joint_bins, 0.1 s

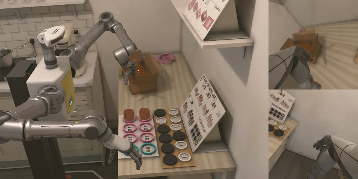R joints 83 124 -87 116 -87 48 -156, 446 -516 252, 0 0 -100, 99 -17 0, 104, tips 9 -10 133, 25 112 135, 6 113 135, -11 113 131. L joints 105 76 -100 127 -97 93 -48, 453 288 198, -9 -9 -99, -45 -89 12, 53, tips 11 -3 134, 16 -99 136, 7 -47 80, -11 -43 71. Torso joints 718. Base. Camera 539 -1391 1101, -3 86 -50, 100 1 -5

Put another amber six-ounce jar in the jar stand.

128 128 128 128 128 128 128 255 128 128 128 128 128 128 128 128 128 128 128 128 128 142 124 126 121 126 114 131 128 128 128 128 128 128 128 128 128 128 128 128 128 128 128 128
